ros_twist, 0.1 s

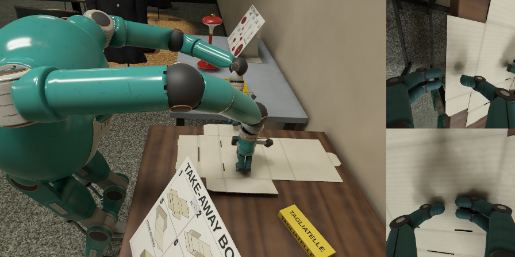R 593 -39 2, 0 13 -99, 2 -99 -13, 17, tips 0 -19 129, 12 15 129, -12 16 129. L 588 170 9, 1 -40 -92, 2 -92 40, 31, tips 0 25 130, 12 -23 131, -12 -24 131. Base. Camera 418 -649 637, 1 78 -63, 100 3 5

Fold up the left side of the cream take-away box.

right_twist: {linear: {x: 0.000, y: 0.000, z: 0.000}, angular: {x: 0.00, y: 0.00, z: 0.00}}
right_gripper: {position: 0.019}
right_thumb: {thumb_x: 0.000, thumb_y: 0.000, thumb_z: 0.000}
right_index: {index_x: 0.000, index_y: 0.000, index_z: 0.000}
right_middle: {middle_x: 0.000, middle_y: 0.000, middle_z: 0.000}
left_twist: {linear: {x: -0.004, y: -0.024, z: -0.036}, angular: {x: -0.23, y: -0.01, z: -0.01}}
left_gripper: {position: 0.032}
left_thumb: {thumb_x: 0.000, thumb_y: 0.000, thumb_z: 0.000}
left_index: {index_x: 0.000, index_y: 0.000, index_z: 0.000}
left_middle: {middle_x: 0.000, middle_y: 0.000, middle_z: 0.000}
cmd_vel: {linear: {x: 0.000, y: 0.000}, angular: {z: 0.00}}
